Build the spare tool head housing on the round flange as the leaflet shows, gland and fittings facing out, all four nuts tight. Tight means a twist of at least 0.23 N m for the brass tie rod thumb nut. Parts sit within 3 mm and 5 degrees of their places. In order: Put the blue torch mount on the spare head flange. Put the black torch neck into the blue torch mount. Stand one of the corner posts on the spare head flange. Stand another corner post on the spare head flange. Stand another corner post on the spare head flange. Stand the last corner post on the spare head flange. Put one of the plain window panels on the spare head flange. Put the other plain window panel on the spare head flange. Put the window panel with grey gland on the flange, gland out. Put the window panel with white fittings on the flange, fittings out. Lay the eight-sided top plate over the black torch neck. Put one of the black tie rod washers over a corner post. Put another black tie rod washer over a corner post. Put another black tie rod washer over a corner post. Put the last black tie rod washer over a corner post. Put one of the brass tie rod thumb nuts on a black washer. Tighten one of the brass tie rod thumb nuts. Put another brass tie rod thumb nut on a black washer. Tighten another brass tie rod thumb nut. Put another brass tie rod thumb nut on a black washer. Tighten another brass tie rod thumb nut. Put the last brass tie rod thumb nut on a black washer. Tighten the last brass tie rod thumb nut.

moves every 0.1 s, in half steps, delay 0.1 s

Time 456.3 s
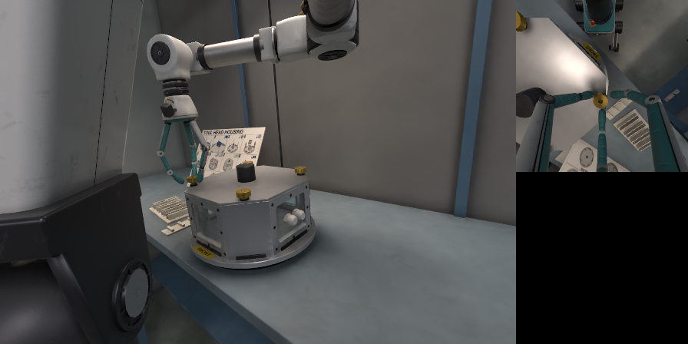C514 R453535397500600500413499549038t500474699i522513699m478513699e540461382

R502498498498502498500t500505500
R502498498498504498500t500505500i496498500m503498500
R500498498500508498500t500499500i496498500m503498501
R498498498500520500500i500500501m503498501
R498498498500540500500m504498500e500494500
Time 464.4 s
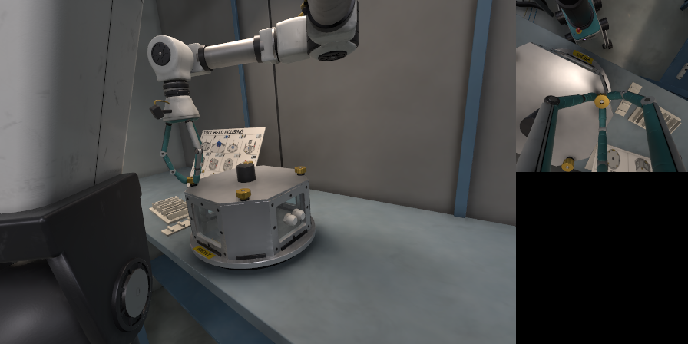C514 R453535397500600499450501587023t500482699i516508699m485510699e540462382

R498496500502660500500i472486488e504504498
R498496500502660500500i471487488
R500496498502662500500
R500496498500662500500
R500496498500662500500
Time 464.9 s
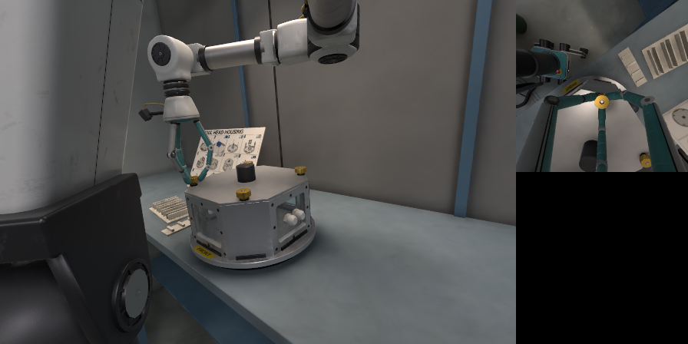C514 R453535397500600500542500591023t500482699i516508699m484509699e540463382

R500496498500662500500
R500496498500662500500
R500496498500662500500
R500496496500662500500
R500496496500662498500
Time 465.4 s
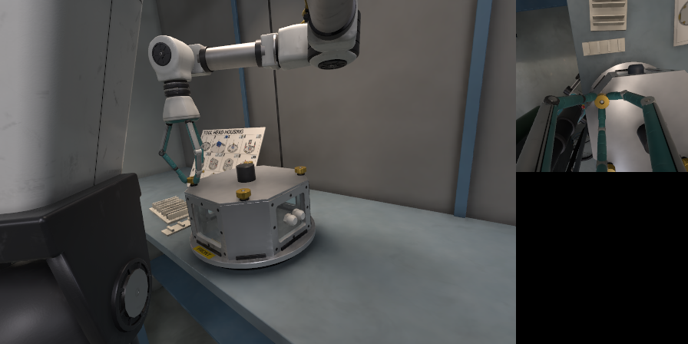C514 R453535397500600500600500495023t500482699i516508699m484509699e541466381

R498496496500662498500
R498496496500662498500
R498496496500662500500
R498496496500662500500
R498498496500662500500t500520493i471488488
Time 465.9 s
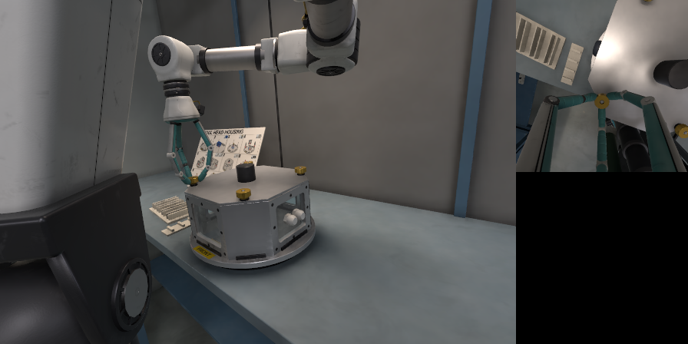C514 R453535397500600500543500409023t500482699i516508699m484509699e540470381

R496496496500664500500
R496496496500664498500
R496496496500662498500
R496496496500662498500
R496498496502662500500e498516496
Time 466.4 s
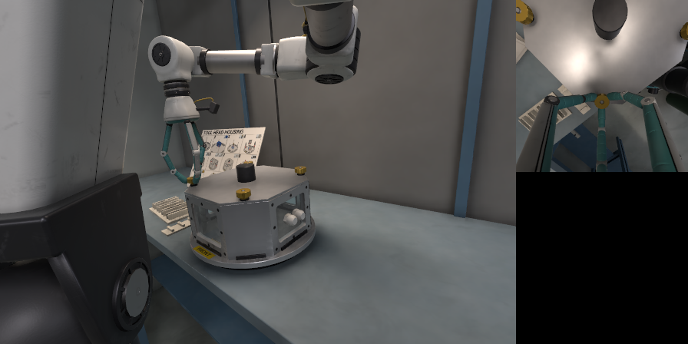C514 R453535397500600499449500414023t500482699i515509699m484509699e540473380

R496496498502662500500
R496496498500654500500m529484487
R496496498500614500500
R496496498500568500500
hold
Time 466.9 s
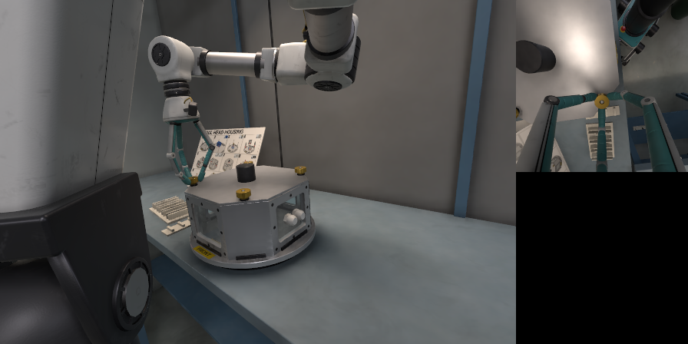C514 R453536397500600500400500494023t500482699i515509699m484509699e539477379

hold
hold
hold
R496496498500492500500t500515495i478491491m522488491
R496496498500476500500t500505499i492497498m508496498
R496496498500436500500t500499500i501500500m499500500
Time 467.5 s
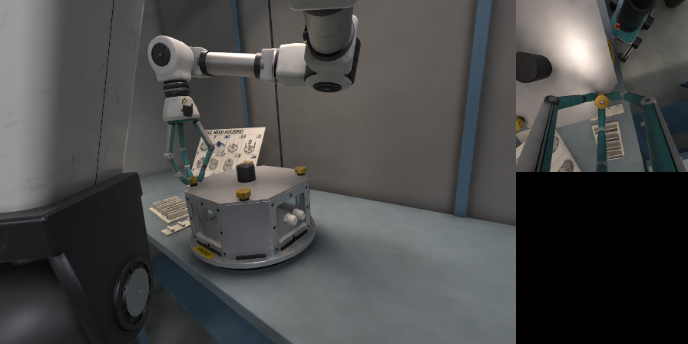C514 R453535397500600500400500501023t500482699i515509699m484509699e539477379

R498496498500392500500t500499500i501501500m499501500
R498498498500360500500t500499500i502501500m499501500
R500498498500344500500t500499500i502501500m499502500
R498500498500338500500t500497500i505502500m496503500
R500498498500336500500t500496500i504502500
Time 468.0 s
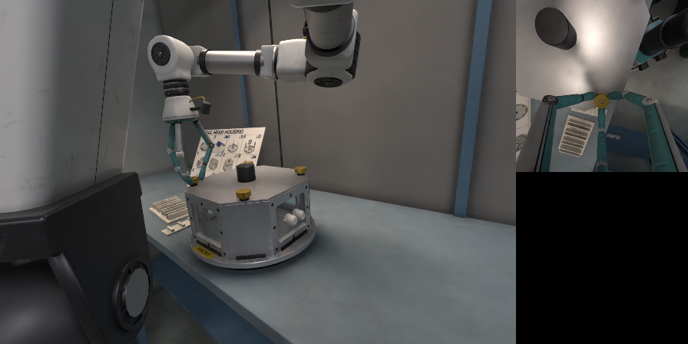C514 R453535397500600500420500440029t500479699i518511699m482510700e539474380

R500498498500336500500
R500498498500336500500
R500498498500336500500
R500498496500334500500
R500498498500334500500
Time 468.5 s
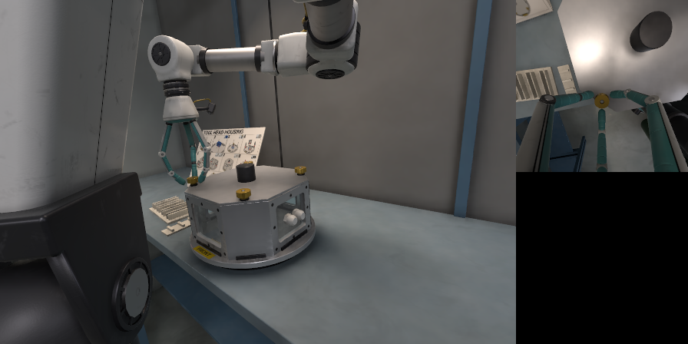C514 R453535397500600499517499401038t500475699i522512700m478512700e540470381

R498498498500334500500
R498498500500336500500
R498498500500336500500
R498498500500336502500
R498498498500334502500
